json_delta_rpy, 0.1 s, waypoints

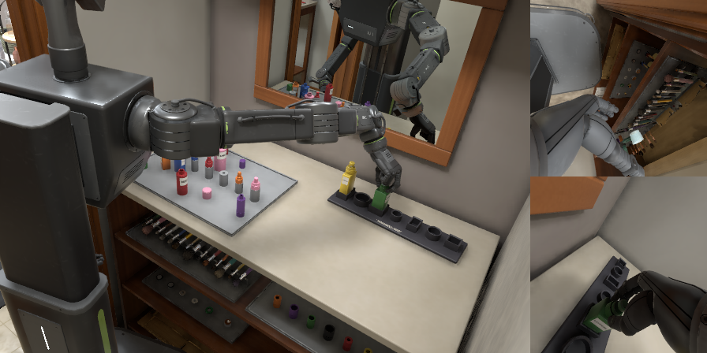R 501 -636 923, 0 0 -100, -39 -92 0, 17, tips 10 24 104, 20 54 105, 5 54 106, -8 35 47, -18 35 42. L 147 114 714, 64 -73 22, -5 25 97, 81, tips 13 10 103, 18 -89 104, 3 -90 105, -11 -90 102, -24 -88 86. Base. Camera -605 -594 1621, 80 23 -56, 32 -94 8

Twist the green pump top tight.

{"right": {"position": {"x": 0.1, "y": 0.1, "z": -0.1}, "rotation": {"roll": -0.1, "pitch": 0.1, "yaw": 1.0}, "grip": 0.03, "thumb": {"thumb_x": 2.5, "thumb_y": 8.0, "thumb_z": -2.5}, "index": {"index_x": -0.5, "index_y": -3.5, "index_z": -1.5}, "middle": {"middle_x": -0.1, "middle_y": -4.5, "middle_z": -2.0}, "ring": {"ring_x": 0.0, "ring_y": 1.0, "ring_z": 0.0}, "little": {"little_x": 0.3, "little_y": 0.0, "little_z": -0.1}}, "left": {"position": {"x": 0.1, "y": 0.6, "z": -0.1}, "rotation": {"roll": -0.1, "pitch": 0.0, "yaw": 0.0}, "index": {"index_x": 0.1, "index_y": 0.0, "index_z": 0.0}}, "base": {"forward": 0.1, "left": 0.1, "turn_left": 0.0}}
